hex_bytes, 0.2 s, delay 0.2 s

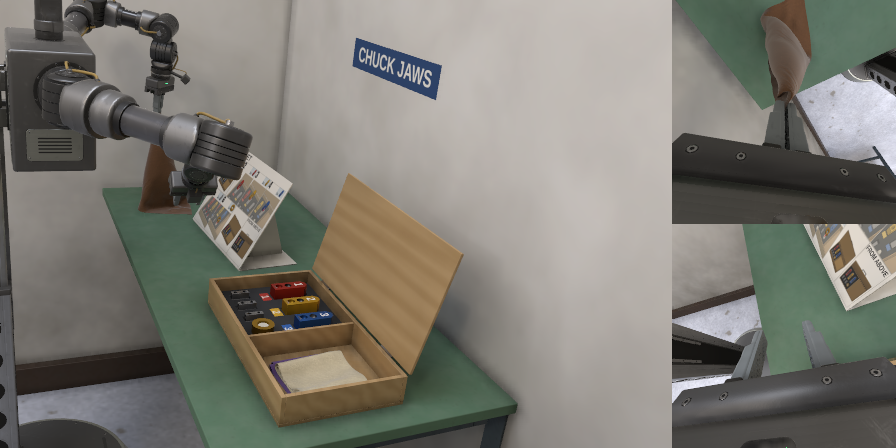R -312 613 1672, -25 71 66, 93 -1 36, 45. L -546 543 2311, -9 100 3, -30 1 -96, 2. Base. Camera 880, 4 35 93, 99 -12 0

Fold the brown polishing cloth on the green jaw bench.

80080080080080080097A800800800800800800FFF800800800
